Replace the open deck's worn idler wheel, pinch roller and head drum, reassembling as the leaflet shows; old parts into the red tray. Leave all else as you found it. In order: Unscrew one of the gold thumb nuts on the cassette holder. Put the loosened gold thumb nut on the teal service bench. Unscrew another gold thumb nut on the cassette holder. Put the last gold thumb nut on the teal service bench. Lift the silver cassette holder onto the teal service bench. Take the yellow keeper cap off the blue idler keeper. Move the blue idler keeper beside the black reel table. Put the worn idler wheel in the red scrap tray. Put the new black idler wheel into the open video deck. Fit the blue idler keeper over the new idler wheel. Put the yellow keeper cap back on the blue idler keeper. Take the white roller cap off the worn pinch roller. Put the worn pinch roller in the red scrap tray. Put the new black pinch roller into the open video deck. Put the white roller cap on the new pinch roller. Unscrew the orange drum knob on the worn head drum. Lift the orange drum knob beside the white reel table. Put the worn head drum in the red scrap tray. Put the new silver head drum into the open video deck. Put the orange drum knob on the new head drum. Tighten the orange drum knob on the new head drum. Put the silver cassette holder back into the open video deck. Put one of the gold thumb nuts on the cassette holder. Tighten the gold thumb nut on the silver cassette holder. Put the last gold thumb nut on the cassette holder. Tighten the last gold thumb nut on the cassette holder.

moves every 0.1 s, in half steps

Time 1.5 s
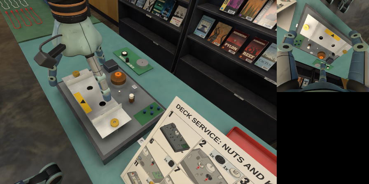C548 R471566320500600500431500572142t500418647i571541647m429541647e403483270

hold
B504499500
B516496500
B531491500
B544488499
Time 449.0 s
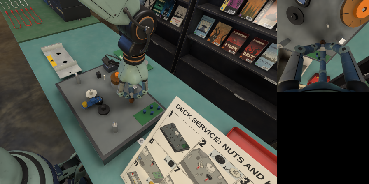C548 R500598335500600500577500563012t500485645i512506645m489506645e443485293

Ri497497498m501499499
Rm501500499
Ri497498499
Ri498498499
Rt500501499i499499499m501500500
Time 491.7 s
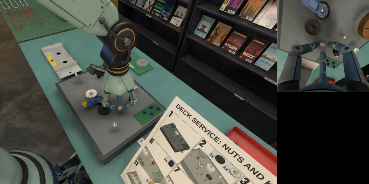C548 R490601327500600500577500563026t500479646i518510646m481511646e436482288

R498512500t500502499i498499499m503499499
R498512500t500499501i502501501m499501501
R500512498
R500512498m497501501
R500510500
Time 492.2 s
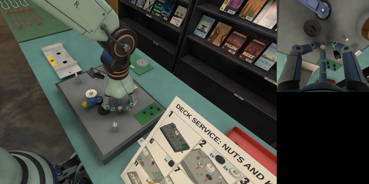C548 R490605327500600500577500563025t500479647i517510646m483510647e438483289

R500508500
R500506500
R500504500
R500504502
R500504502
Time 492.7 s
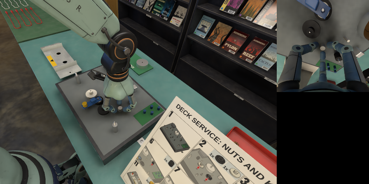C548 R489606327500600500577500563026t500479647i518510646m482510647e439483290

R500504500
hold
R500504500
R500504500
R500504500
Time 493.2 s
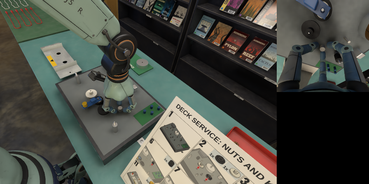C548 R489607327500600500577500563026t500479647i518510646m482510646e439484291

R500500500
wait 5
Rt500501500m501500500
Rt500504498i495497498m505497498
Rt500505498m506497498
Ri495497498
hold
Rt500499501i501500501m500500501
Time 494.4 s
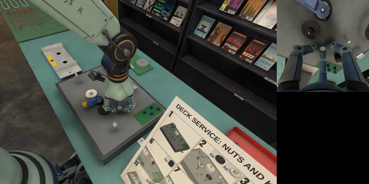C548 R489607327500600500577500563015t500484645i513508645m487508645e439484291

Rt500501500i498499499m502499499
hold
Ri497498499m503498499
hold
Ri498499500
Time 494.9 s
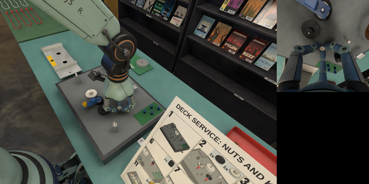C548 R489607327500600500577500563014t500484645i512507645m488507645e439484291

Rt500502499
hold
hold
Rt500502500
Ri497498499
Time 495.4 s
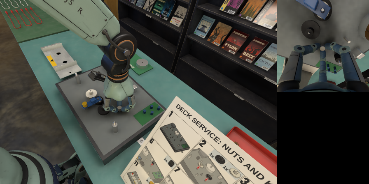C548 R489607327500600500577500563013t500484645i512507645m488507645e439484291

hold
Rm503499499
Rt500502499
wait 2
R500498500
R500494500
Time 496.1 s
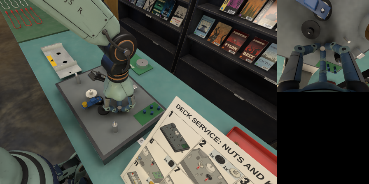C548 R489607327500600500577500563013t500484645i512507645m488507645e439484291

R500490500
R500488500
R500492500
hold
hold
R500498500i497498498
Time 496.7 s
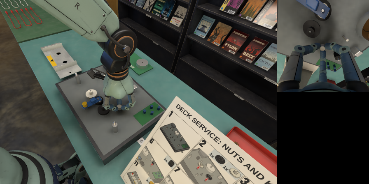C548 R489605327500600500577500563013t500484645i512507645m488507645e438483290

R500494498
R500490500
R500488500m503498499
R500482500
R500478500
